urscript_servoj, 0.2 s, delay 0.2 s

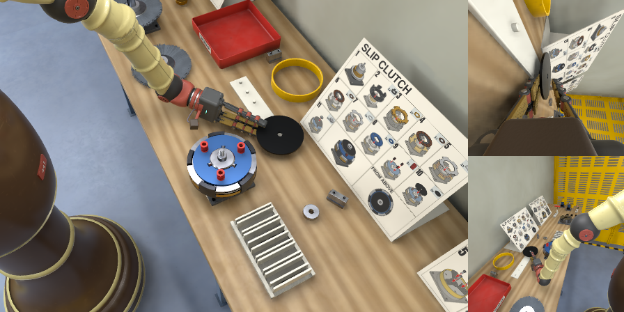R joints -29 61 60 40 60 -68 -106, 746 147 37, 88 -43 -21, 18 -9 98, 28. Torso joints 386. Base. Camera 609 -535 962, 5 53 -84, 99 -10 0
servoj([-0.5128, 1.0610, 1.0525, 0.7008, 1.0537, -1.1921, -1.8547])
rq_move(202)
set_torso([0.386])
set_base([0.000, 0.000, 0.0000])

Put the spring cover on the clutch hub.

servoj([-0.5114, 1.0523, 1.0562, 0.7071, 1.0519, -1.1920, -1.8544])
rq_move(221)
set_base([0.000, 0.000, 0.0001])
